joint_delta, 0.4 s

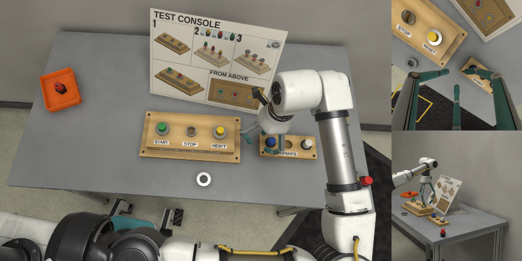R joints 107 88 -83 105 -85 107 -85, 414 -455 125, 0 0 -100, 22 -98 0, 44, tips 0 -29 200, 25 14 200, -24 14 200. Torso joints 255. Base. Camera 116 -313 871, 37 7 -93, 17 -98 0

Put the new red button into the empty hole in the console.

R481559529358443515379500t500500500i500500500m500500500 B500500500
